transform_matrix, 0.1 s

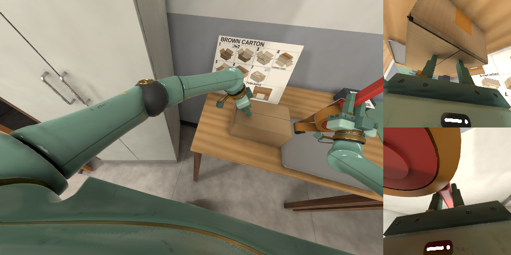R 586 -435 267, 90 -10 42, 5 99 13, 22. L 598 -130 120, 19 -54 -82, 94 33 0, 48. Base. Camera 134 17 583, 54 14 -83, 25 -97 0
right matrix: 0.428 0.045 0.903 0.586 0.103 0.990 -0.098 -0.435 -0.898 0.135 0.419 0.267; gripper: 0.022
left matrix: -0.269 0.944 0.193 0.598 0.771 0.331 -0.544 -0.130 -0.578 0.003 -0.816 0.120; gripper: 0.048
base: 0.000 0.000 0.000

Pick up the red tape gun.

right matrix: 0.431 0.044 0.901 0.586 0.102 0.990 -0.097 -0.435 -0.897 0.134 0.422 0.268; gripper: 0.000
left matrix: -0.270 0.944 0.190 0.597 0.774 0.330 -0.540 -0.129 -0.573 0.001 -0.820 0.118
